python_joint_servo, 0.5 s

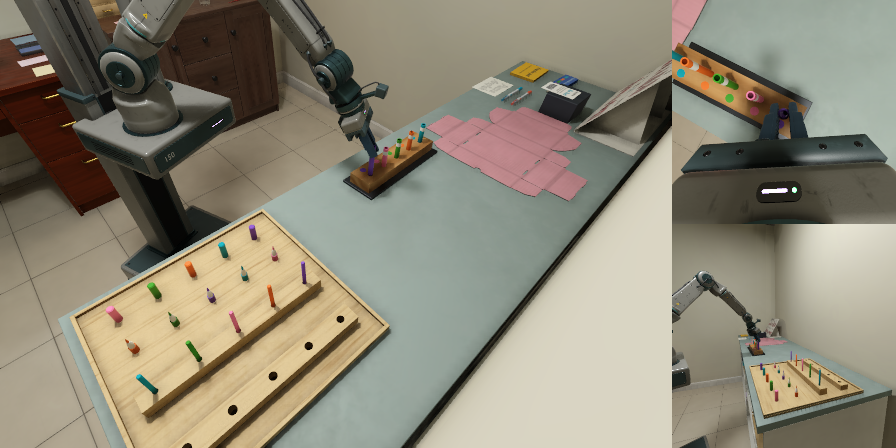R joints -26 40 -17 97 35 18 -29, 687 156 120, 47 12 -87, 24 -97 0, 13. Torso joints 517. Camera 942 -566 657, -30 61 -73, 89 46 2
arm.servo_j([-0.460, 0.694, -0.301, 1.697, 0.611, 0.311, -0.505])
arm.gripper.move(0.013)
torso.move(0.517)

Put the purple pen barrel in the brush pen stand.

arm.servo_j([-0.436, 0.717, -0.269, 1.699, 0.621, 0.281, -0.523])
arm.gripper.move(0.000)
